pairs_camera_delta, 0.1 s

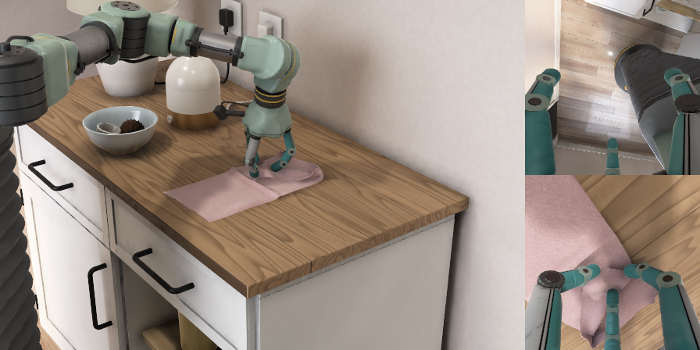R -1 -21 1730, -10 80 59, 49 -48 72, 37, tips 0 -27 145, 23 13 146, -22 13 145. L -680 -254 1576, 0 90 44, 99 6 -14, 142, tips 0 82 147, 71 -41 147, -71 -41 147. Camera 757, 0 -90 -44

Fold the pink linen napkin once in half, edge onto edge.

R: position x=+0 y=+0 z=+0 grip=+16 thumb thumb_x=+0 thumb_y=-7 thumb_z=+1 index index_x=+7 index_y=+4 index_z=+1 middle middle_x=-8 middle_y=+3 middle_z=+1 | L: position x=+0 y=+0 z=+0 rotation rx=+0.1 ry=+0.0 rz=+0.0
